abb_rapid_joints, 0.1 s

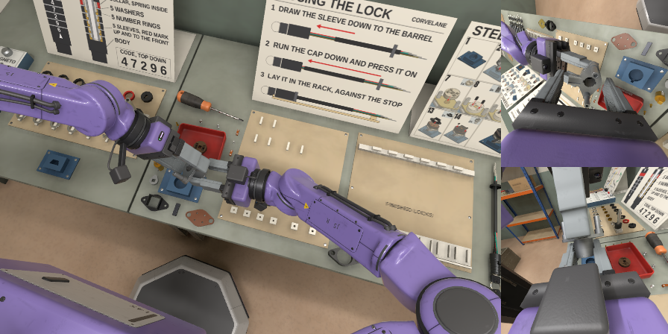R joints 114 50 38 118 43 -46 -124, 401 -29 149, -7 98 -18, 100 8 0, 34. L joints 131 37 52 124 -38 -32 69, 401 -14 180, 4 -64 -77, -6 77 -64, 74. Torso joints 708. Base. Camera 218 -217 787, 34 13 -93, 34 -94 0
T_ROB_R: MoveAbsJ [113.9,50.4,38.3,118.4,42.9,-45.6,-124.2], vmax, fine, tool0;
T_ROB_R: g_MoveTo 33.7;
T_ROB_L: MoveAbsJ [131.2,37.0,52.0,124.3,-38.5,-32.3,68.6], vmax, fine, tool0;
T_ROB_L: g_MoveTo 73.8;
Set_torso [707.6];
Set_base [0.0,0.0,0.0];

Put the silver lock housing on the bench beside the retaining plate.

T_ROB_R: MoveAbsJ [114.0,50.4,38.4,118.5,43.0,-45.5,-124.3], vmax, fine, tool0;
T_ROB_R: g_MoveTo 0.2;
T_ROB_L: MoveAbsJ [134.4,43.4,51.9,126.4,-35.1,-38.2,67.6], vmax, fine, tool0;
Set_base [0.1,0.1,0.0];
